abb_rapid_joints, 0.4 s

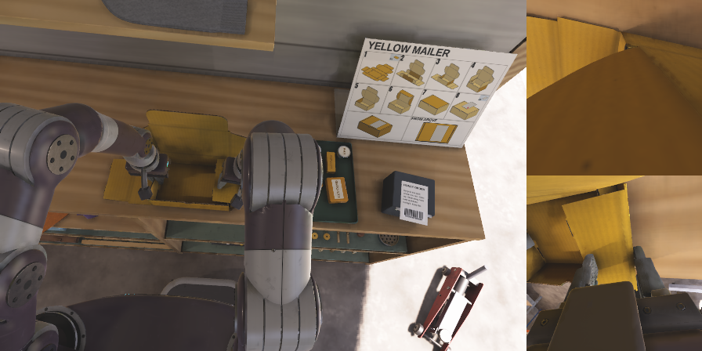R joints -4 34 17 105 38 27 -31, 437 -99 71, 0 29 -96, 0 -96 -29, 51. L joints -11 43 15 99 0 22 12, 455 111 25, 1 0 -100, 1 -100 0, 6. Torso joints 743. Base. Camera 160 -134 844, 37 -6 -93, 5 -100 8
T_ROB_R: MoveAbsJ [-4.2,34.4,17.0,104.9,38.2,27.4,-30.6], vmax, fine, tool0;
T_ROB_R: g_MoveTo 50.5;
T_ROB_L: MoveAbsJ [-11.1,43.5,15.2,98.6,-0.5,22.0,12.2], vmax, fine, tool0;
T_ROB_L: g_MoveTo 6.4;
Set_torso [743.5];
Set_base [0.0,0.0,0.0];

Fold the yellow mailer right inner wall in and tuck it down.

T_ROB_R: MoveAbsJ [-6.1,34.9,17.2,104.2,39.6,27.3,-29.8], vmax, fine, tool0;
T_ROB_R: g_MoveTo 45.6;
T_ROB_L: MoveAbsJ [-11.1,43.5,15.2,98.7,-0.3,21.9,12.0], vmax, fine, tool0;
T_ROB_L: g_MoveTo 0.4;
Set_base [0.0,0.1,0.0];
